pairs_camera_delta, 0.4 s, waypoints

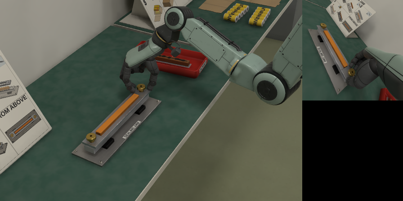R -33 -47 1402, 3 79 61, -100 1 4, 36, tips 19 29 149, 31 84 150, 8 84 150, -13 48 80. Camera 1737, -4 -79 -61

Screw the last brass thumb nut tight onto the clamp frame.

position x=+0 y=+1 z=+0 rotation rx=+0.0 ry=+0.1 rz=+0.1 grip=-8 thumb thumb_x=+0 thumb_y=+4 thumb_z=+0 index index_x=+0 index_y=-2 index_z=+0 middle middle_x=+0 middle_y=-4 middle_z=-1 ring ring_x=+0 ring_y=+0 ring_z=+0
